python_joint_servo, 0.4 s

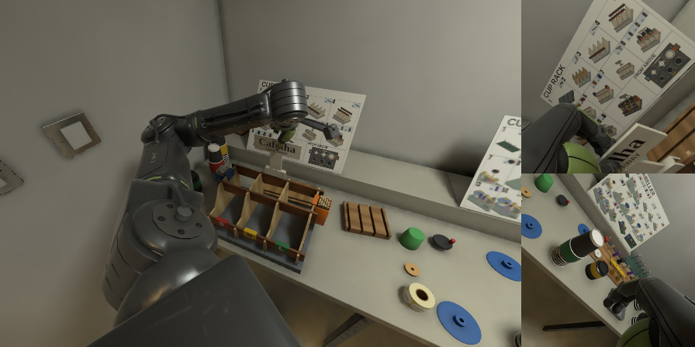R joints 132 96 -106 128 81 -78 1, 381 -403 311, 14 -31 -94, 91 42 0, 71, tips 15 4 125, 24 90 126, 6 90 126, -9 40 66, -22 39 60. L joints 53 76 -35 126 46 -111 56, 401 441 282, -9 31 -95, -84 -53 -9, 0, tips 15 -38 124, 24 -50 125, 8 -51 125, -10 -43 56, -22 -41 51. Torso joints 419. Base. Head 55 42. Camera 69 68 615, 43 61 -67, 82 -57 0
right.servo_j([2.307, 1.681, -1.856, 2.230, 1.406, -1.356, 0.018])
right.gripper.move(0.071)
right.move_thumb(0.015, 0.004, 0.125)
right.move_index(0.024, 0.090, 0.126)
right.move_middle(0.006, 0.090, 0.126)
right.move_ring(-0.009, 0.040, 0.066)
right.move_little(-0.022, 0.039, 0.060)
left.servo_j([0.932, 1.325, -0.608, 2.204, 0.799, -1.937, 0.974])
left.gripper.move(0.000)
left.move_thumb(0.015, -0.038, 0.124)
left.move_index(0.024, -0.050, 0.125)
left.move_middle(0.008, -0.051, 0.125)
left.move_ring(-0.010, -0.043, 0.056)
left.move_little(-0.022, -0.041, 0.051)
torso.move(0.419)
base.move(0.000, 0.000, 0.000)
head.move(0.959, 0.735)

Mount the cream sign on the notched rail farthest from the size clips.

right.gripper.move(0.072)
right.move_thumb(0.015, 0.003, 0.125)
right.move_little(-0.021, 0.039, 0.060)
left.servo_j([0.924, 1.331, -0.609, 2.206, 0.798, -1.927, 0.979])
left.move_thumb(0.018, -0.058, 0.116)
left.move_index(0.021, -0.041, 0.121)
left.move_middle(0.005, -0.042, 0.120)
left.move_ring(-0.011, -0.043, 0.056)
left.move_little(-0.021, -0.041, 0.052)
